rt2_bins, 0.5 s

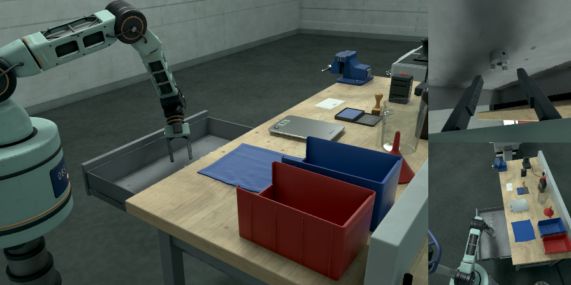R 519 210 57, 8 -63 -77, 99 14 0, 56. Camera 529 -1110 701, 8 91 -41, 99 -10 -4

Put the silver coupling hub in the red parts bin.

0 130 113 101 128 128 128 75
